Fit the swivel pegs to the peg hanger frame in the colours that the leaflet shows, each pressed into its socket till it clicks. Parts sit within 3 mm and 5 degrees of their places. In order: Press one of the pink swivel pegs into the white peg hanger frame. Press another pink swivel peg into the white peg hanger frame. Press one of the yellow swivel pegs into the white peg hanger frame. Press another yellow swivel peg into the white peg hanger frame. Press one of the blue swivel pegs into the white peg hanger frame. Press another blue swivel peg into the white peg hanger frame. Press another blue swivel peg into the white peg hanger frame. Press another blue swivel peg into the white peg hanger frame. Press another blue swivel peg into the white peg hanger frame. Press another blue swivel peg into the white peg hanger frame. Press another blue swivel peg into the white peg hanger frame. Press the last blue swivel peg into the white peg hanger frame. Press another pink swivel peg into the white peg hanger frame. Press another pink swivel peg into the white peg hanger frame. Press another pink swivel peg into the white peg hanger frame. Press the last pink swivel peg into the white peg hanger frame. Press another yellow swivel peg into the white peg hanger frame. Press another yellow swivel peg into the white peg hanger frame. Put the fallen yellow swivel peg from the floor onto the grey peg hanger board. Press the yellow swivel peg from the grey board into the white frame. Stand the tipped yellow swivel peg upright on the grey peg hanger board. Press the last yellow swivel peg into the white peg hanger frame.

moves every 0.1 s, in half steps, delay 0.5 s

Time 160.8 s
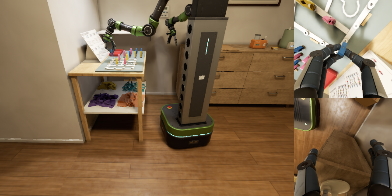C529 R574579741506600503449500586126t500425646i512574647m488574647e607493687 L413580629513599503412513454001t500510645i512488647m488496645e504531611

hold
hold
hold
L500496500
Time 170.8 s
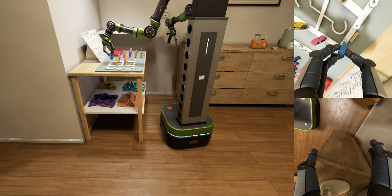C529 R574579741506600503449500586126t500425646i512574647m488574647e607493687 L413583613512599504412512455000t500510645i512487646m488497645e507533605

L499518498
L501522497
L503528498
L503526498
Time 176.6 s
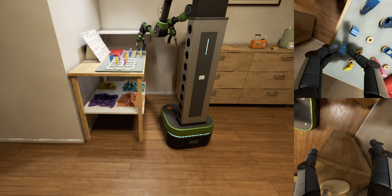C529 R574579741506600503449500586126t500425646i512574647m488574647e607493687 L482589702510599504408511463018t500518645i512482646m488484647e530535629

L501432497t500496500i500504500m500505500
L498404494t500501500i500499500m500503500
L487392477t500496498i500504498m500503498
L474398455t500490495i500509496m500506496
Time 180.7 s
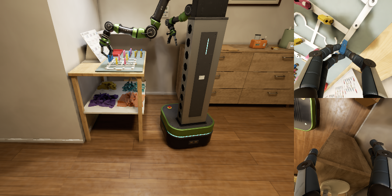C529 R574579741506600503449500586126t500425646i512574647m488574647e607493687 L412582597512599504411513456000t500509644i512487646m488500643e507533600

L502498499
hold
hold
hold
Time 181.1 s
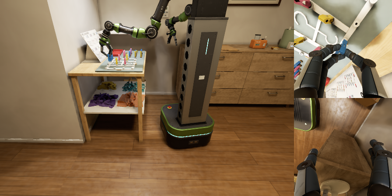C529 R574579741506600503449500586126t500425646i512574647m488574647e607493687 L412580596510599513411515458000t500509644i512487646m488500643e508534598

L503498498
L503500498
L503500498
hold
hold
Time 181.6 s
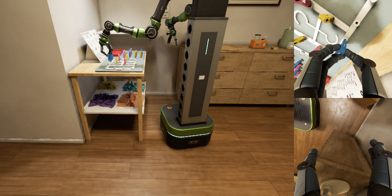C529 R574579741506600503449500586126t500425646i512574647m488574647e607493687 L412580596510598514411515458000t500509644i512487646m488500643e508534598

L504508499501498504500
L504516499500496507500
L504522499
L503522501501498504500
L503526498
L503528498
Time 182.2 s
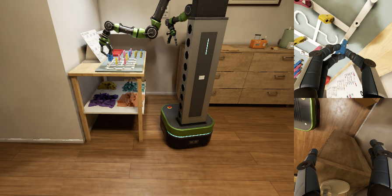C529 R574579741506600503449500586126t500425646i512574647m488574647e607493687 L412581596510599514411515457000t500509644i512487646m488500643e508534598

L503524498
hold
hold
hold
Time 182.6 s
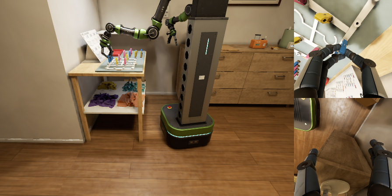C529 R574579741506600503449500586126t500425646i512574647m488574647e607493687 L412585596507599514411513456000t500509644i512487646m488500643e510535598

hold
L504512499
L504516499
hold
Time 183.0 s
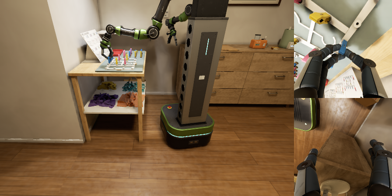C529 R574579741506600503449500586126t500425646i512574647m488574647e607493687 L412586596506599514411512456000t500509643i512487645m488500643e510535598

Lt500493498i500516494
hold
hold
L506510498t500497499i500508497m500501499
L506506498t500500499i500501500m500500501
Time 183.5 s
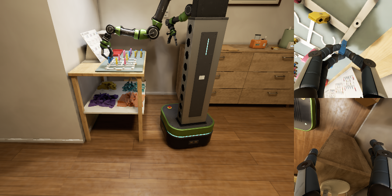C529 R574579741506600503449500586126t500425646i512574647m488574647e607493687 L412587596506599514411512456000t500509643i512487645m488500643e510535598

L506502498t500501500i500499500m500498500
L504496499t500502500i500497500m500497500
L503482498t500503500i500497500m500495500
L504466499t500509501i500492501m500485502
L507444507t500512502i500488501m500477503
L512432521i500492501m500482503
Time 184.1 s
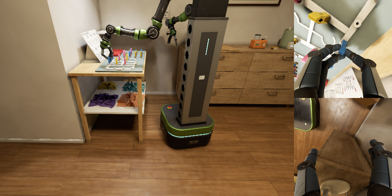C529 R574579741506600503449500586126t500425646i512574647m488574647e607493687 L412587596507599514411512456000t500510643i512486645m488500643e511535598

L524438552497502499500t500506501i500498501
L536454584t500503500i500501500
L550474611496504498500t500502500
L555486625
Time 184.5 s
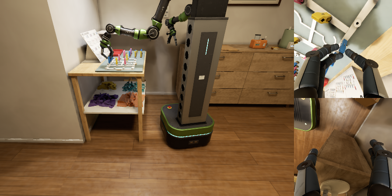C529 R574579741506600503449500586126t500425646i512574647m488574647e607493687 L413583597507599514411513456018t500518644i512478646m488487645e511535598

L559494632497504499500
L557496633497504499500
L559498634496504498500
L557498633
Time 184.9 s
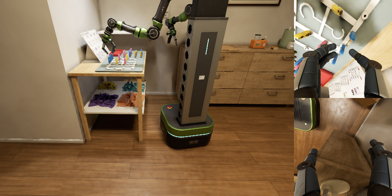C529 R574579741506600503449500586126t500425646i512574647m488574647e607493687 L416575606507599513411512457031t500524645i512476647m488477646e512535600

L559498634496504498500
L557498633
L559498634497504499500
L559498632497504499500
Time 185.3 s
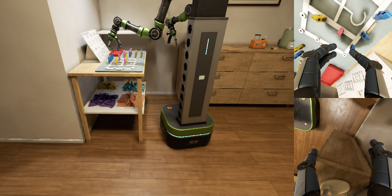C529 R574579741506600503449500586126t500425646i512574647m488574647e607493687 L427574630508599510410511458031t500525645i512476646m488477646e519537607

L560498633
L559498632496504498500
L556500631
L555508625
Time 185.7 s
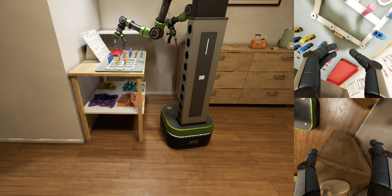C529 R574579741506600503449500586126t500425646i512574647m488574647e607493687 L436574652508599508409511460031t500525645i512476646m488477646e520537613

L545526605499502498500
L536544577
L523560545499502498500
L512566521
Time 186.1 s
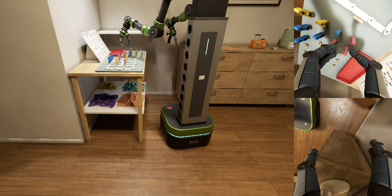C529 R574579741506600503449500586126t500425646i512574647m488574647e607493687 L445574674509599505408510461031t500525645i512476646m488477646e519535621

L506556505
L503542501
L502524499
L503512498501500502500
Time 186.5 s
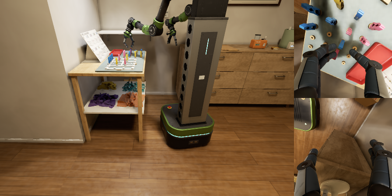C529 R574579742506600503449500586126t500425646i512574647m488574647e607493687 L451581689510599504408511462031t500525645i512476646m488477646e518532628

hold
hold
hold
Lt500496500i500504500m500504500
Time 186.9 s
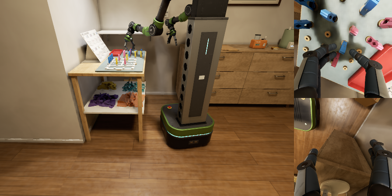C529 R574579741506600503449500586126t500425646i512574647m488574647e607493687 L451588690510599503408511462031t500525645i512476646m488477646e518532629

L501498497m500505500
Lt500495500i500504500
Lt500495500i500504500m500505500
Lt500495500i500504500m500505500
Lt500495500i500504500m500505500
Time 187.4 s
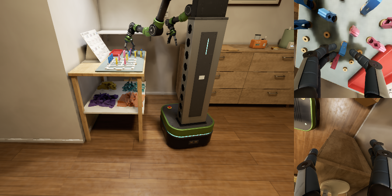C529 R574579741506600503449500586126t500425646i512574647m488574647e607493687 L452589690510599504408511463030t500524645i512477646m488477646e519532628

Lt500495500i500504500m500505500
L502494499t500495500i500504500m500505500
L502482499t500495500i500504500m500505500
L502464499t500495500i500504500m500505500
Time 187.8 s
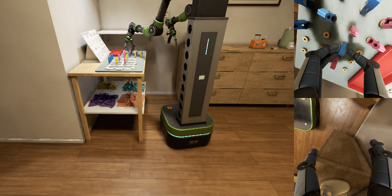C529 R574579741506600503449500586126t500425646i512574647m488574647e607493687 L451590690510599504408511463018t500518645i512482646m488483647e519532628

L503430498t500501500i500499500m500505500
L500400493t500501500m500505500
L492390471t500496499i500503499m500502499
L483398446500498500500t500489496i500508497m500505497
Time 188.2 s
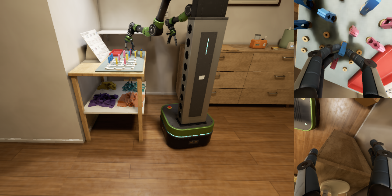C529 R574579741506600503449500586126t500425646i512574647m488574647e607493687 L451589690510599504408511463008t500512645i512486647m488489647e519532628

L470428411499498498500t500485493i500512495m500508495
L461458384t500486493i500513495m500509496
L456480365499498498500i500514495m500507497
L454492359499496498500t500490496i500513496m500504499
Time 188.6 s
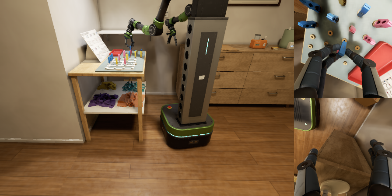C529 R574579741506600503449500586126t500425646i512574647m488574647e607493687 L451576689509599504408510463005t500512646i512485647m488494647e518532628

L453496358t500493497i500511496m500502499
L453498358
L451498359500498500500
L452498356
